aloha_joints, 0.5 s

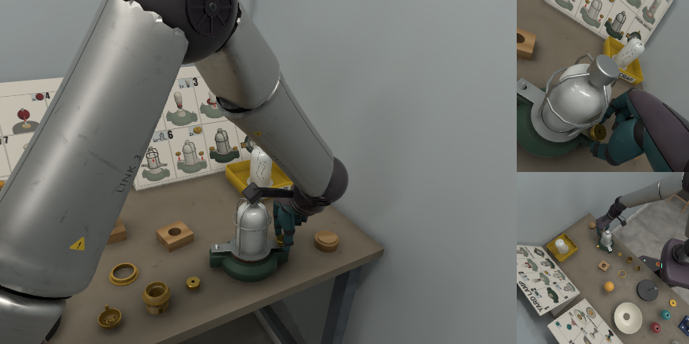R joints 17 38 -2 99 60 37 -104, 571 -55 57, 0 0 -100, 78 63 0, 17, tips 12 23 125, 18 67 126, 7 44 70, -10 41 62, -21 40 57. Torso joints 587. Camera 6 -278 558, 77 39 -50, 48 -87 6
[0.290, 0.655, -0.028, 1.732, 1.045, 0.645, -1.822, 0.18, 0.012, 0.023, 0.125, 0.018, 0.067, 0.126, 0.007, 0.044, 0.070, -0.010, 0.041, 0.062, -0.021, 0.040, 0.057, 0.587]

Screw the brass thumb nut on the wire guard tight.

[0.290, 0.655, -0.028, 1.732, 1.045, 0.645, -1.822, 0.00, 0.005, 0.039, 0.124, 0.026, 0.051, 0.123, 0.007, 0.044, 0.070, -0.010, 0.041, 0.061, -0.021, 0.040, 0.057, 0.587]
